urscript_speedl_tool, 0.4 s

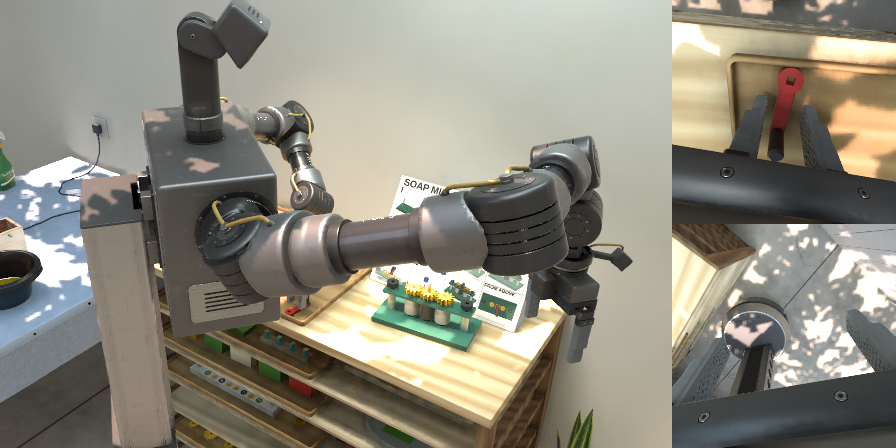R 354 656 869, 0 100 0, 30 0 -95, 110. L -86 991 1427, 0 100 0, -73 0 68, 32. Base. Camera 1029, 1 47 88, 100 -2 0

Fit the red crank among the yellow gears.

speedl(in_tool([0.000, 0.000, 0.000, 0.00, 0.00, 0.00]), a=5) # right
rq_move(0) # right
speedl(in_tool([0.001, 0.000, 0.040, 0.00, 0.00, 0.00]), a=5) # left
rq_move(181) # left
set_base([0.000, 0.000, 0.000])
